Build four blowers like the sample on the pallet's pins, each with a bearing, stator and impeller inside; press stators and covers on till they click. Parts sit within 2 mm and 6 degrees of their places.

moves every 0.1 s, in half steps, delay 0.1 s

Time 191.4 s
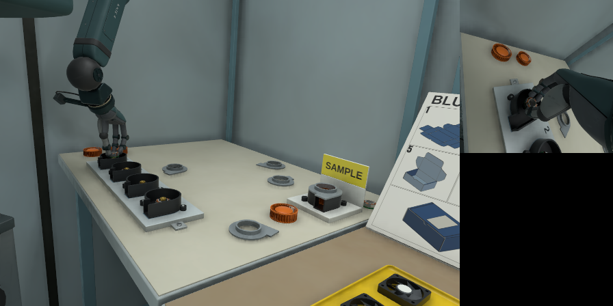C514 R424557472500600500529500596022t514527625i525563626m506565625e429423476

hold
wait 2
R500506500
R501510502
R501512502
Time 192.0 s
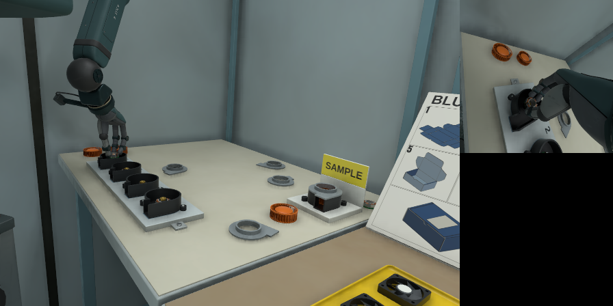C514 R424558472500600500529500596022t514527625i525563626m506565625e429423476

R500510500i498492497
hold
hold
Rt502509498i499494499m500497499
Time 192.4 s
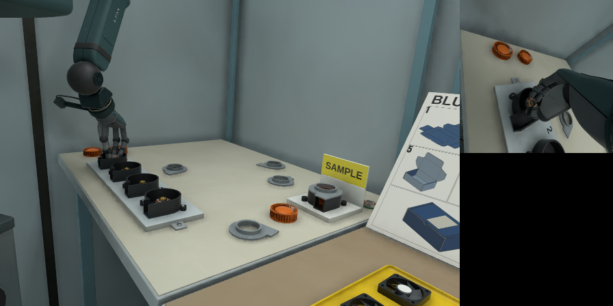C514 R424559472500600500529500596022t514527625i524563626m506564625e429425476

Rt501503500i500498500m500499500
Rt500499500i500501500m500501500
Rt500497500i500503500m500503500
R500502500500500500500t500496500i500504500m500505500
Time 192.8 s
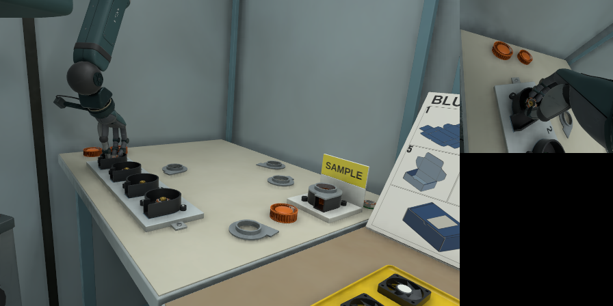C514 R424559472500600500529500596025t515525625i525564626m506565625e429425476

hold
Rt500499500
Rm500505501
Rm500506501
hold
Rm500506502
Rm500507502
R501500504
R501496504m500507502
